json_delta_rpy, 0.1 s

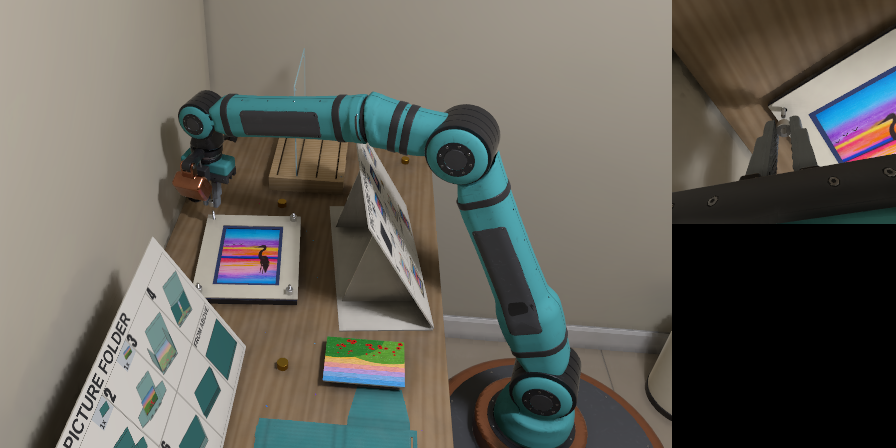R 781 387 77, 1 -1 -100, -85 -52 0, 15. Base. Camera -342 1015 1001, 58 -53 -61, -65 -76 4

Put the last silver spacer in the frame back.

{"arm": {"position": {"x": -0.9, "y": -0.3, "z": -2.2}, "grip": 0.00}}
